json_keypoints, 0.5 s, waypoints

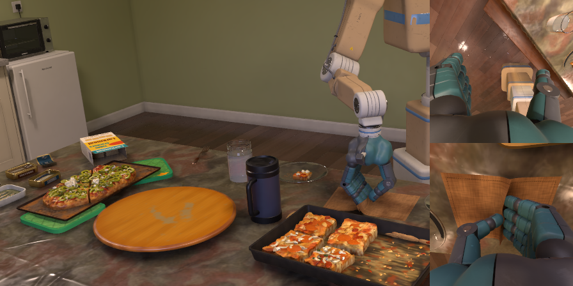R 459 -441 24, 0 0 -100, -59 -81 1, 0, tips 0 -9 174, 43 16 181, 14 16 181, -14 16 181, -43 16 181. L 653 241 287, 0 0 -100, 0 -100 0, 156, tips 0 97 180, 43 -93 183, 14 -93 183, -14 -93 183, -43 -93 183. Camera 1952 -1021 728, -95 10 -31, 13 99 -9
{"right": {"points": [459.8, -440.7, 144.5, 465.3, -433.1, 24.4, 453.5, -449.2, 24.5], "thumb": [0.0, -9.0, 174.5], "index": [42.7, 16.2, 181.0], "middle": [14.2, 16.2, 181.0], "ring": [-14.2, 16.2, 181.0], "little": [-42.7, 16.2, 181.0]}, "left": {"points": [652.9, 240.7, 407.3, 652.7, 152.8, 287.0, 652.6, 329.2, 287.5], "thumb": [0.0, 96.6, 180.2], "index": [42.7, -93.4, 183.4], "middle": [14.2, -93.4, 183.4], "ring": [-14.2, -93.4, 183.4], "little": [-42.7, -93.4, 183.4]}}

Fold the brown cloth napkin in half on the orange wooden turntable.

{"right": {"points": [461.1, -439.6, 143.8, 472.4, -424.1, 23.8, 449.3, -455.6, 23.9], "thumb": [0.0, -23.7, 180.4], "index": [42.7, 20.4, 183.4], "middle": [14.2, 20.4, 183.4], "ring": [-14.2, 21.8, 184.0], "little": [-42.7, 20.4, 183.4]}, "left": {"points": [653.1, 241.0, 407.2, 652.8, 153.2, 286.9, 652.7, 329.6, 287.5]}}
